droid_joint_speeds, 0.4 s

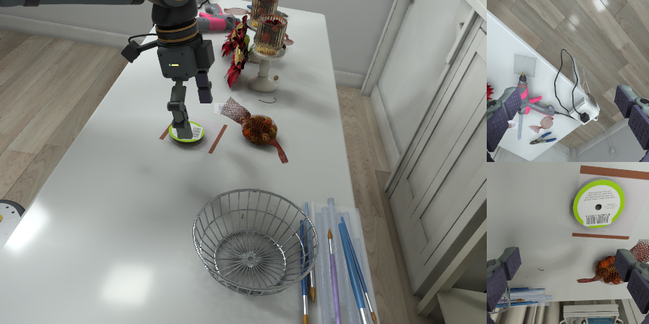R joints 3 22 80 11 -74 51, 468 -409 76, 15 -20 -97, 79 61 0, 106. L joints 51 0 55 0 -106 0, 641 216 299, 0 0 -100, 0 100 0, 106. Torso joints 862. Camera 117 -879 488, 55 53 -65, 77 -63 13

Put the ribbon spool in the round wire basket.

[0.12, -0.25, -0.12, -0.28, -0.03, 0.13, 0.00, 0.00, 0.00, 0.01, 0.00, 0.00, 0.00, 0.00, 0.000]
